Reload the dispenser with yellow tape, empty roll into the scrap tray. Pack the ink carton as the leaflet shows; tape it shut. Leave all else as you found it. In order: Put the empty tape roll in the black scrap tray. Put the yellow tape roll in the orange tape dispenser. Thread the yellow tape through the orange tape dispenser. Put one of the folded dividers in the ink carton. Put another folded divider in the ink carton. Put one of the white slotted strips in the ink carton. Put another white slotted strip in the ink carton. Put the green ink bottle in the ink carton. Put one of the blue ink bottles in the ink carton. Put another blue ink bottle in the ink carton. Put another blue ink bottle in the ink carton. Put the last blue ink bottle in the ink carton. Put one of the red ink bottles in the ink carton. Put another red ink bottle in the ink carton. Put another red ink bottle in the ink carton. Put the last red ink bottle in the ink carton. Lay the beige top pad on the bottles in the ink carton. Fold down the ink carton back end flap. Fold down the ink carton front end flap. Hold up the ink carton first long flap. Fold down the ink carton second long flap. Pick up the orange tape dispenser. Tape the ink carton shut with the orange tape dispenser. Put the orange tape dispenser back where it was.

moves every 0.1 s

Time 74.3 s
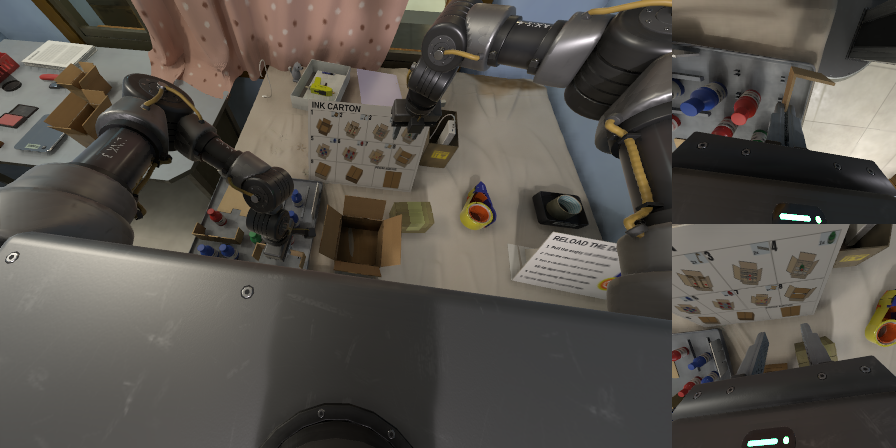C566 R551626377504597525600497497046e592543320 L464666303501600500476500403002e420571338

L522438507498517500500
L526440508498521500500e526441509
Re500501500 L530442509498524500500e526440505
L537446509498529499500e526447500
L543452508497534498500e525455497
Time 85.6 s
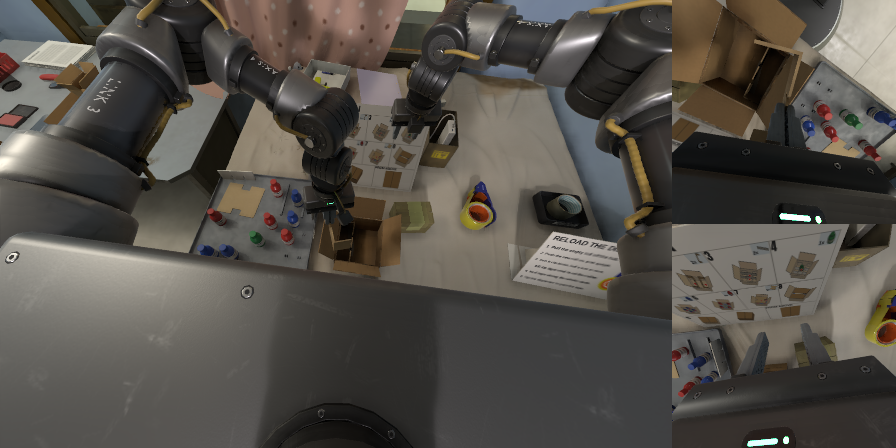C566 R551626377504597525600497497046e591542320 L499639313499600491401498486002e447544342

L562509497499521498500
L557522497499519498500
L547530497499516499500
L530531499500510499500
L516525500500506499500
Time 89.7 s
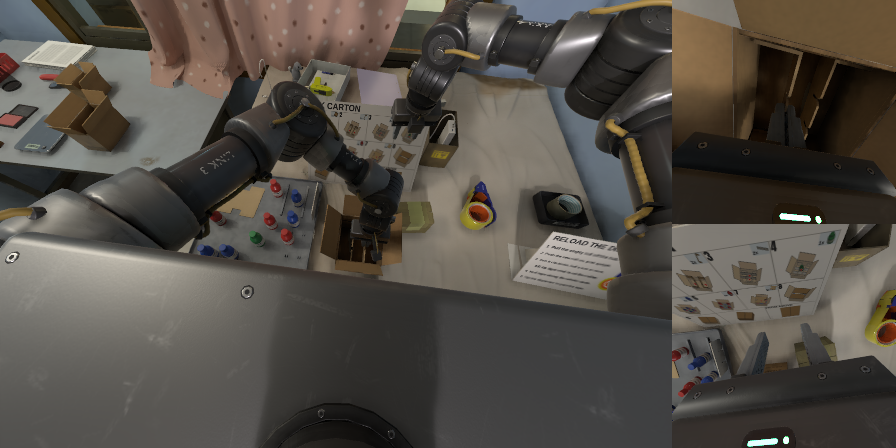C566 R551626377504597525600497497046e591543320 L525681311499600499401499515002e481573328

L500509500
hold
hold
hold
L500500500499500500514
L500500500499500500511
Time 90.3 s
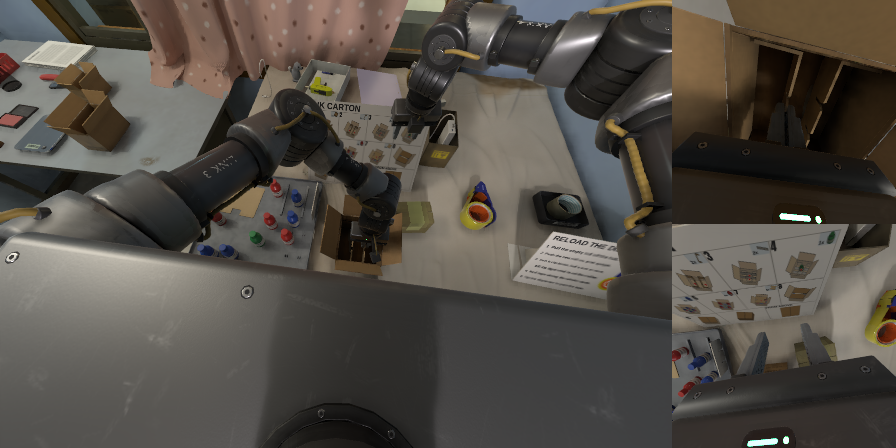C566 R551626377504597526600497497046e591543320 L525683312500600499401500515002e481574328

hold
hold
L500494500
L500485500
L499472500500498500500
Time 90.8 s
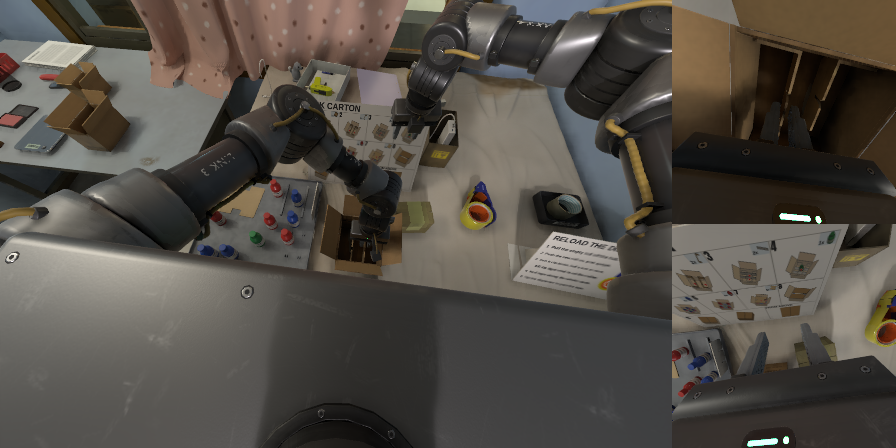C566 R551626377504597525600497497046e591543320 L525680312500600499401500515013e480572328

L498460501500495500500
L496451504500486500500
L492447508500473501500
L487454513500464501500
L483468517500461501500
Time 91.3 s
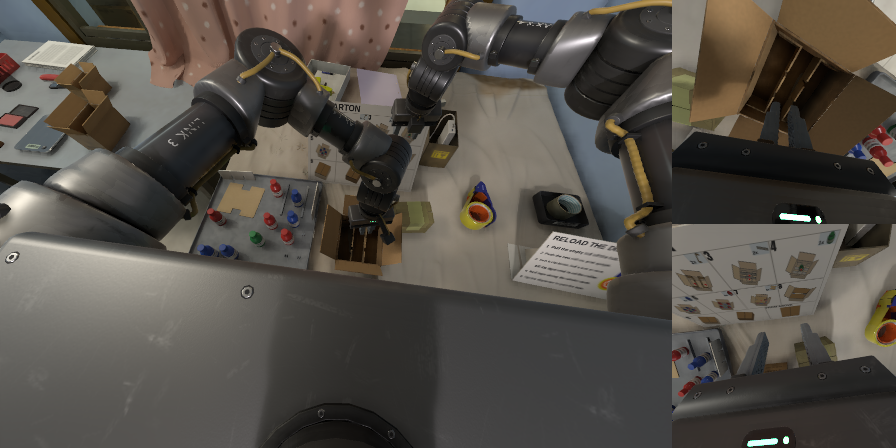C566 R551626377504597526600497497046e591543321 L522656315500600499402500480013e473556335

L481482519500460500500
L480490520500460500500
L479495521500461501500
L479498521500461501500
L478500521500461500500
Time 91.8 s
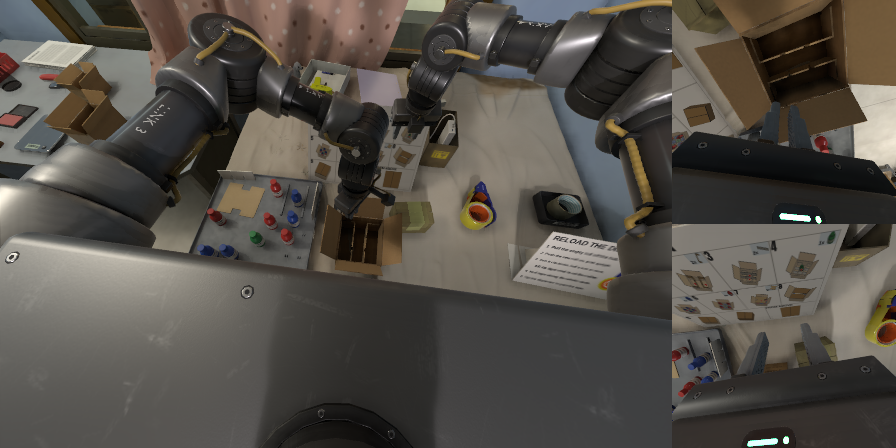C566 R551626377504597526600497497046e591543320 L511650326500600499442499419013e458555340

L479500521500461500500
L478500522500460500500e479497504
L478500522500460500500e481492504
L479500522500461500500
L479500522500461501500
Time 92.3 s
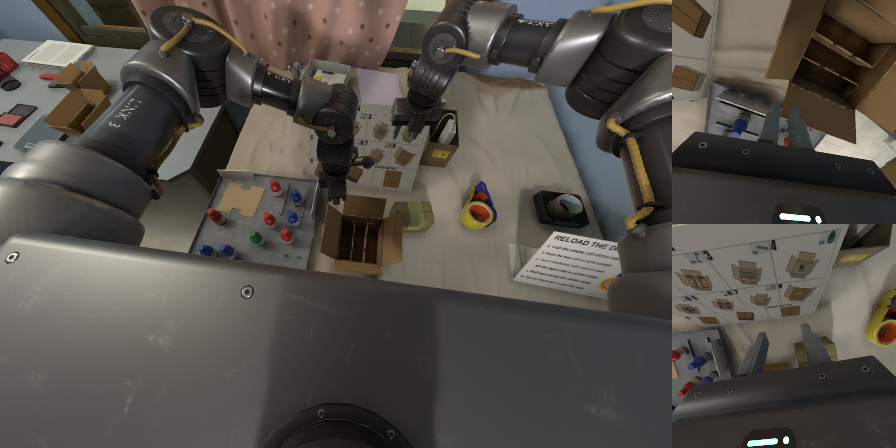C566 R551625377504597525600497497046e591542320 L499649338500600499512499401013e445554342

L478499522501461501500
L478501521501461500500
L479503521500461500500
L479505521500461500500
L480512520500461500500
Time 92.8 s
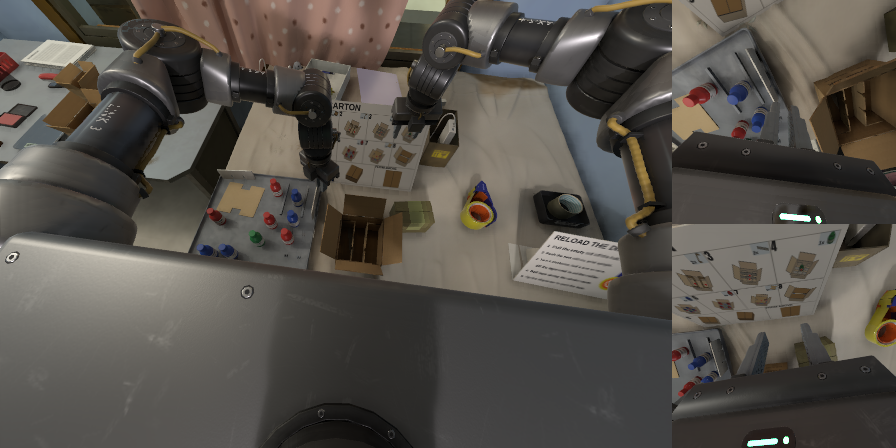C566 R551625377504597526600497497046e592542320 L488650350500600499576499435013e433558342

L482521519501461500500
L485528515501465500500
L489530511500473500500
L494523506500484500500
L498511502501494500500
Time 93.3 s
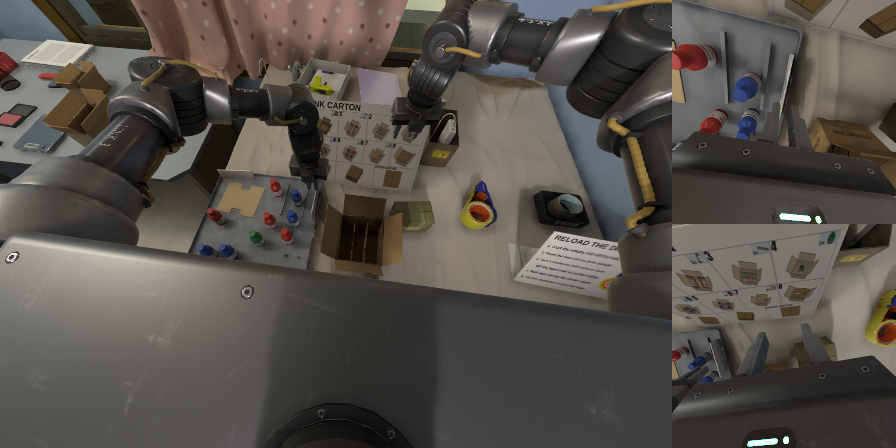C566 R551625377504597525600497497046e592542320 L481664357500600499599500485013e429569340

hold
hold
L500499500500500500500
L500511500500499500505
L501530500
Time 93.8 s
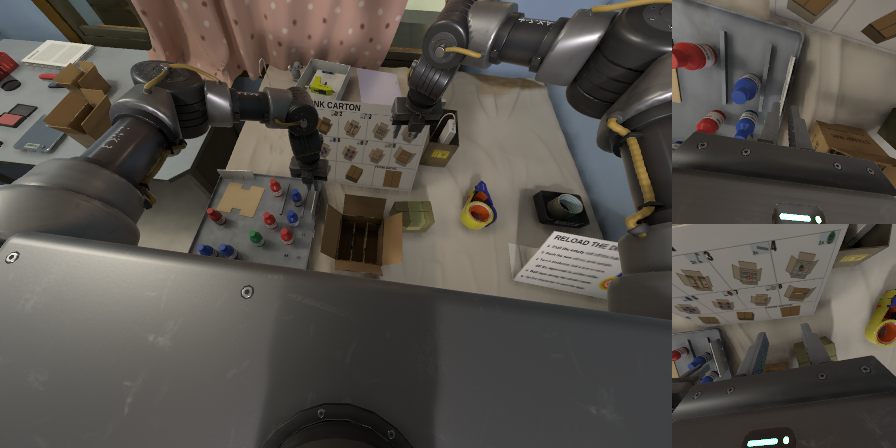C566 R551625377504597526600497497046e591542320 L481666357500600500599500487013e429570340

L501540499
L501535500
L500524500
L500510500
hold
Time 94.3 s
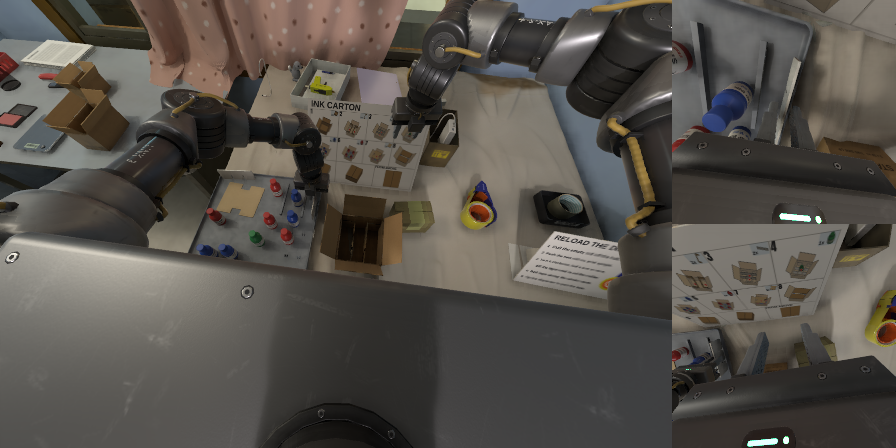C566 R551625377504597525600497497046e591542320 L481681357500600500599500487018e433580337

hold
hold
L500500500500500500482
hold
hold
hold
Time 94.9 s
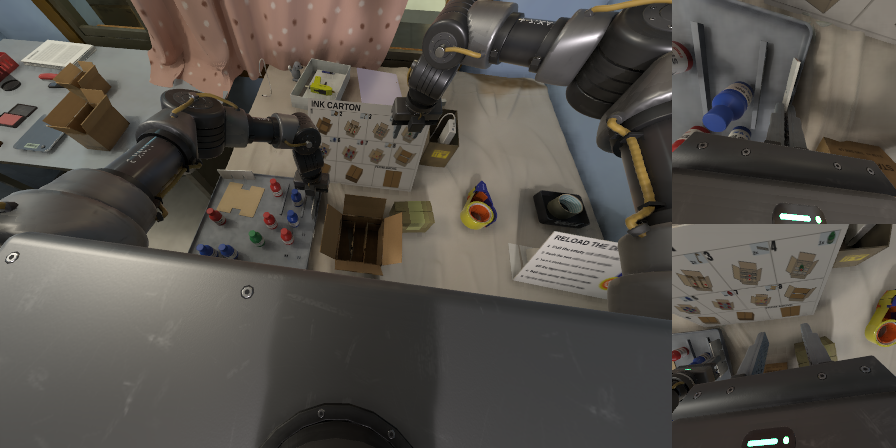C566 R551625377504597525600497497046e591542320 L481681357500600500599500487002e433580337

hold
hold
L500498500
L500491500
L500480500
L502464498500505501500
